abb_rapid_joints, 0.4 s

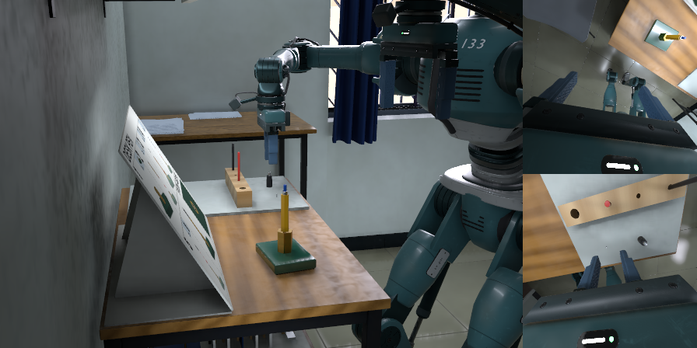R joints 87 70 -91 120 -92 87 -113, 382 -297 108, 0 1 -100, -29 -96 -1, 36. L joints 102 48 -72 102 -75 114 -122, 424 227 308, 0 0 -100, 0 -100 0, 110. Torso joints 360. Base. Camera 1021 863 439, -45 -85 -27, -88 47 -1
T_ROB_R: MoveAbsJ [87.3,70.3,-90.7,120.1,-92.1,87.3,-113.1], vmax, fine, tool0;
T_ROB_R: g_MoveTo 36.2;
T_ROB_L: MoveAbsJ [101.8,48.2,-71.7,102.0,-75.4,114.5,-121.7], vmax, fine, tool0;
T_ROB_L: g_MoveTo 110.0;
Set_torso [360.4];
Set_base [0.0,0.0,0.0];

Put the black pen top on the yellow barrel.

T_ROB_R: MoveAbsJ [83.0,83.4,-92.0,121.6,-95.1,82.9,-124.4], vmax, fine, tool0;
T_ROB_L: MoveAbsJ [101.8,48.2,-71.7,101.9,-75.5,114.5,-121.8], vmax, fine, tool0;
